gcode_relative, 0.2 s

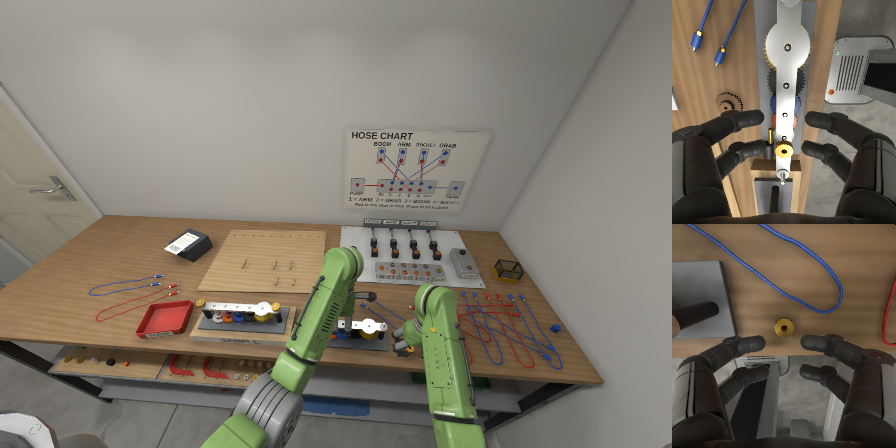R 430 -217 42, 0 1 -100, -4 -100 -1, 34, tips 18 -25 130, 18 24 130, -18 24 130, -18 -24 130. L 485 -4 108, 1 0 -100, -100 3 -1, 40, tips 18 28 131, 18 -28 131, -18 -27 130, -18 28 130. Base. Camera 119 1 778, 77 3 -63, 3 -100 0

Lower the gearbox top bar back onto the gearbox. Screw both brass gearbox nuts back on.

T1 G91 G1 X0.0 Y0.0 Z0.0 A0.0 B0.0 C0.0 S36.3
T2 G91 G1 X0.7 Y28.4 Z10.4 A0.0 B-0.1 C-0.5 S39.9
